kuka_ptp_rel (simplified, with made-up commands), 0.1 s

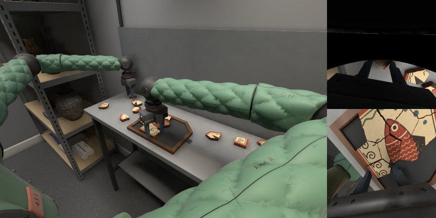R joints 102 32 -99 124 97 -83 19, 581 0 848, 0 0 -100, 95 -31 0, 60. L joints 105 59 -106 100 -84 85 -152, 786 397 841, 0 0 -100, -20 -98 0, 47. Torso joints 473. Base. Camera 186 -370 1286, 67 54 -51, 62 -79 -2

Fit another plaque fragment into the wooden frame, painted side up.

R: PTP_REL {A1 0.13, A2 0.00, A3 0.16, A4 -0.01, A5 0.21, A6 -0.13, A7 -0.01}
R: GRIP(60.0)
L: PTP_REL {A1 0.18, A2 0.03, A3 0.16, A4 0.01, A5 0.24, A6 0.33, A7 -0.02}
L: GRIP(37.2)
